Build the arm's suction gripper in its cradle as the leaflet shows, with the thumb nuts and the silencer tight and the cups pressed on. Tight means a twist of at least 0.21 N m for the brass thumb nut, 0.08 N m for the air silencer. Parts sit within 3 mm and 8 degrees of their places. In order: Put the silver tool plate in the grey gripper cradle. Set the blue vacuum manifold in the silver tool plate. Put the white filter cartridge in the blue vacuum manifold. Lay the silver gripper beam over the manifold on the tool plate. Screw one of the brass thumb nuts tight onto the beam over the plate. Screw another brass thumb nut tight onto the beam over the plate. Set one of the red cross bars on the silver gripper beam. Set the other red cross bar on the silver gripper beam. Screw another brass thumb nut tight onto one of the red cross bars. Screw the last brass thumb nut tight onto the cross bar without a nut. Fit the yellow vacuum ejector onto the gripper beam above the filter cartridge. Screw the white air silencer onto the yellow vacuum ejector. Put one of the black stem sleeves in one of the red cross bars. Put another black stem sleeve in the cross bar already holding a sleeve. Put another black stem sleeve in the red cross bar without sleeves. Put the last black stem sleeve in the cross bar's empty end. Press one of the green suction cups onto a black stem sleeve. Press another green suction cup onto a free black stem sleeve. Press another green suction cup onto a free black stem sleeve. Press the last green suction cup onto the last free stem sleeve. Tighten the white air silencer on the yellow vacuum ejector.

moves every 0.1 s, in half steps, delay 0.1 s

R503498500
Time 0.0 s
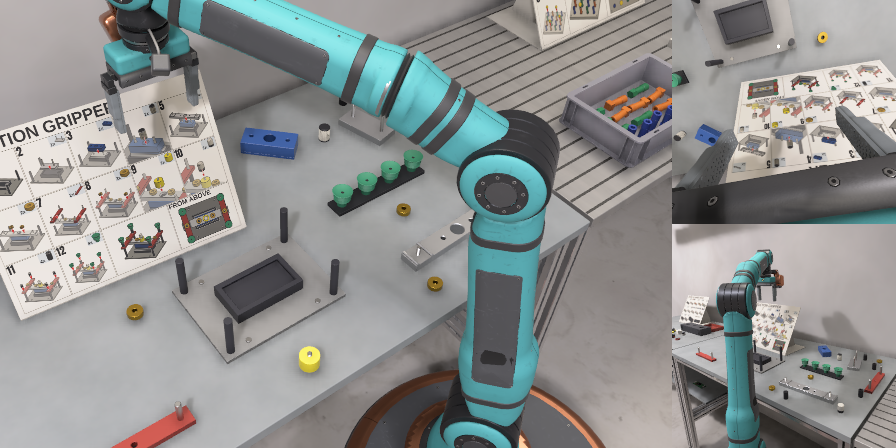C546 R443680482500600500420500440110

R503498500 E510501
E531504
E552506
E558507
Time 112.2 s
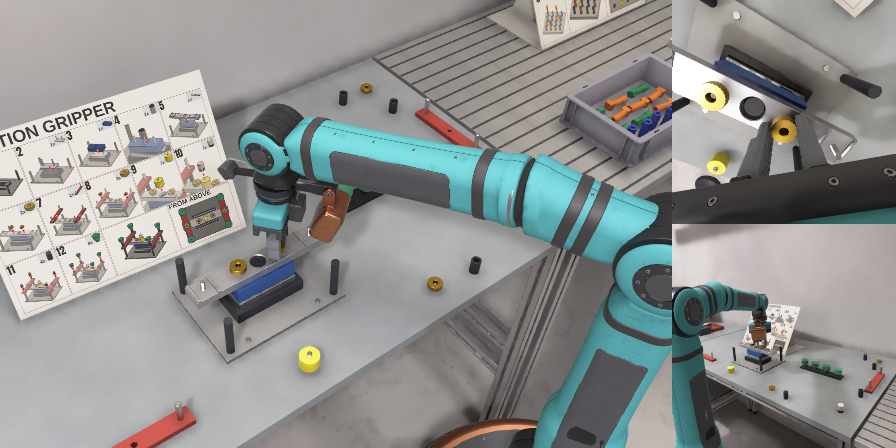C546 R488735465500600500527500596027

hold
hold
hold
R503498501500498500510
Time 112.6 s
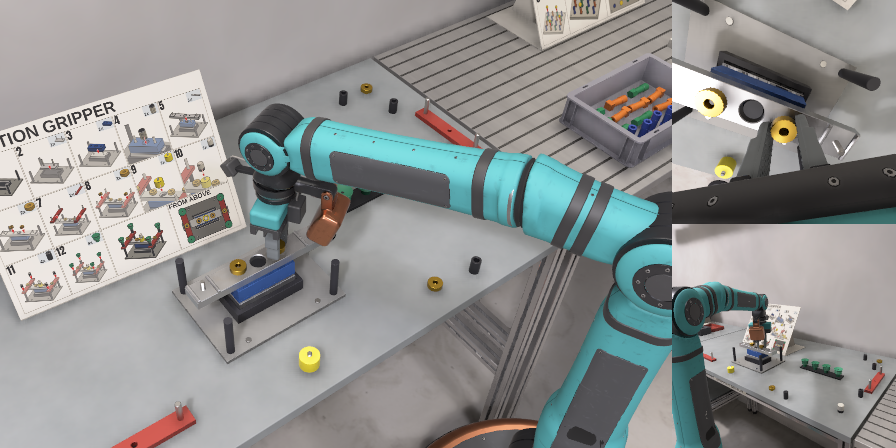C546 R488735465500600500530500595027

R503498501500498500508
hold
hold
R501496497500476500500
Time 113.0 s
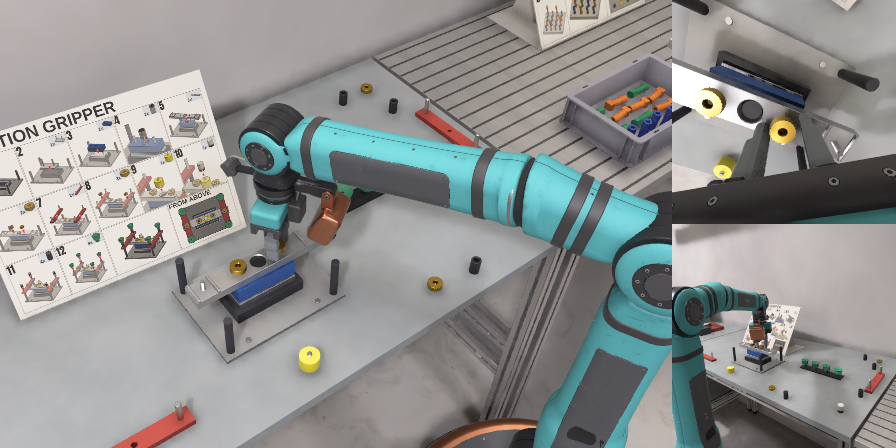C546 R488735465500600500529500596035

R503496497500432500500
R502496499500390500500
R502498500500366500500
R502498500500358500500
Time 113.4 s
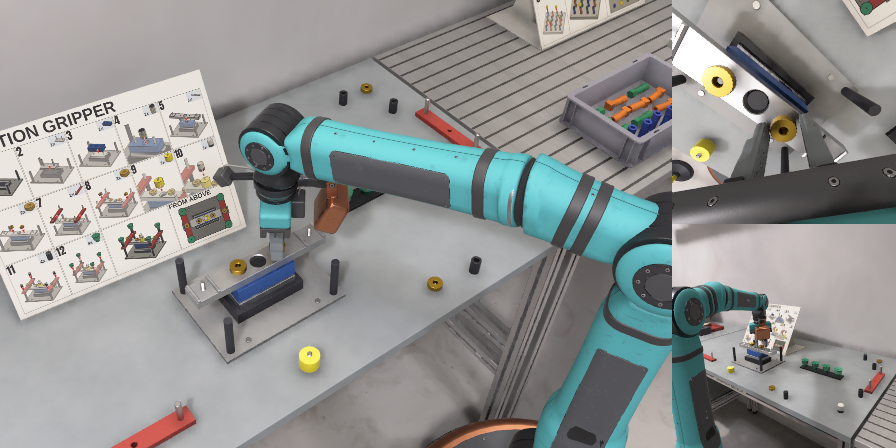C546 R488734465500600500480500598035

R502498498500356500500
R503498499502356501500
R503498500502356501500
R501498499501356501500
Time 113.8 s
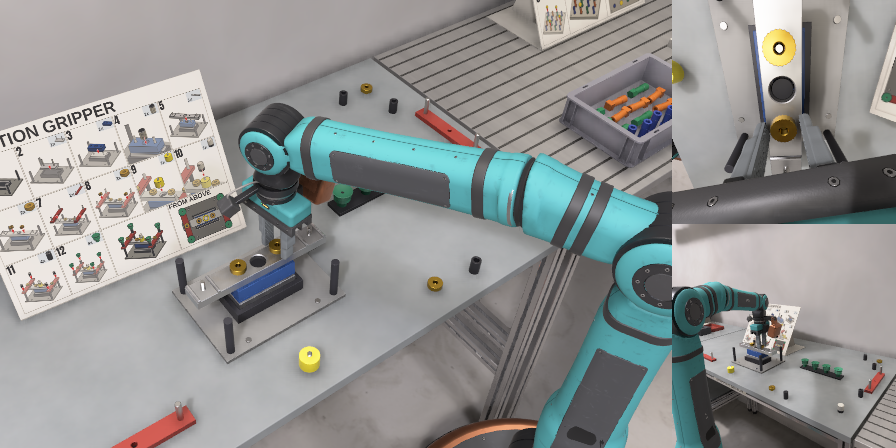C546 R488735465500600500414500551035

R502498499500356500500
R502498499500356500500
R502498500500356500500
R502496498500356500500
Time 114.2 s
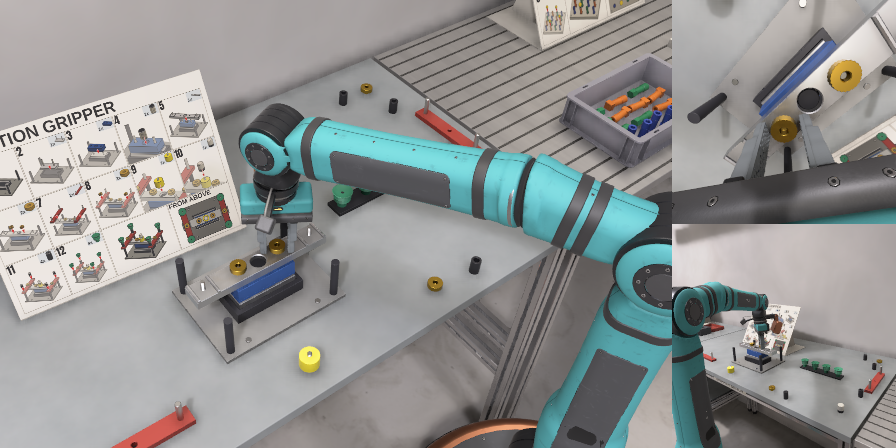C546 R488735465500600500402500481035

R502496499500356500500
R503498499499356502500
R503498500499356502500
R503498500498356501500
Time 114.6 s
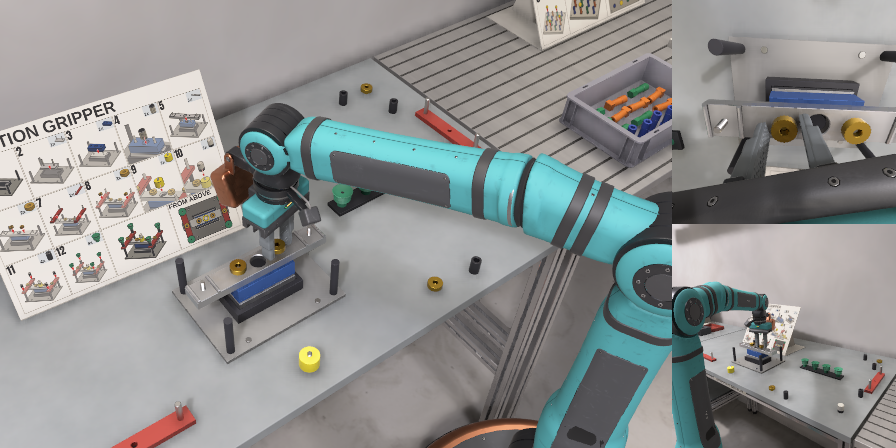C546 R488735465500600500457500410035

R502498499500356500500
R502498500500356500500
R502498498500356500500
R502496498500356500500
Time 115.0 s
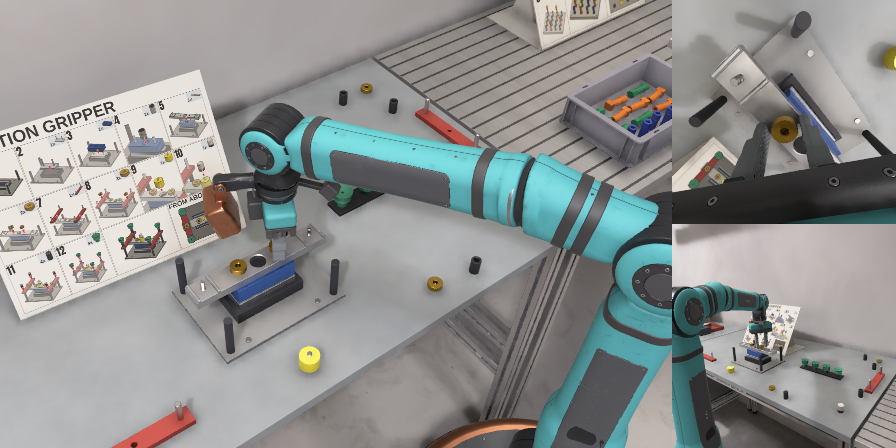C546 R488735465500600500538500407035

R503496499500356500500
R503498499500356500500
R503498500500356500500
R502498499500356500500
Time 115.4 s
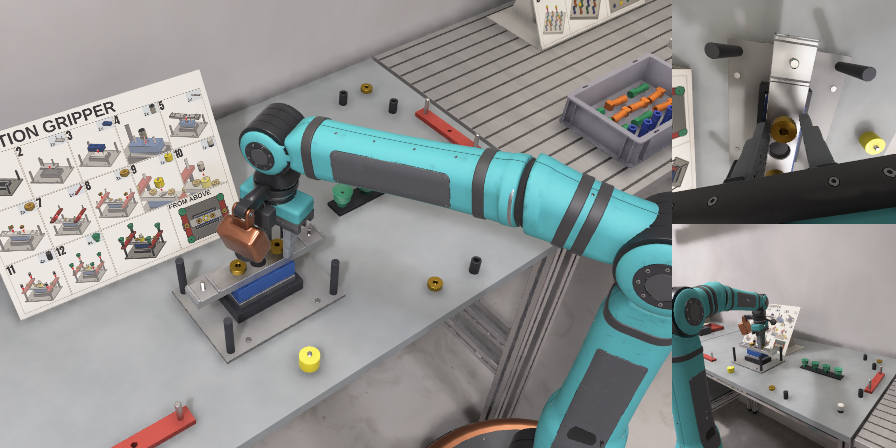C546 R488735465500600500594500466035

R502498499500356500500
R502498500500356500500
R502498500500356500500
R502498499500382500500
